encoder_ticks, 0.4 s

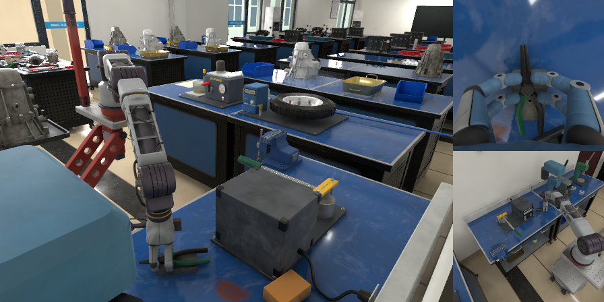R joints 114 84 36 0 60 -164, -126 -705 840, 0 0 -100, 64 77 0, 11, tips 18 -16 129, 18 11 130, -18 21 130, -18 -22 130. Torso joints 555. Camera -492 -1247 1456, 68 60 -41, 67 -74 2
3345,2999,2461,2047,2731,183,11,18,-16,129,18,11,130,-18,21,130,-18,-22,130,555

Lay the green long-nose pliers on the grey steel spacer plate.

3345,2998,2462,2048,2730,183,21,18,-24,131,18,18,130,-18,27,130,-18,-29,130,555
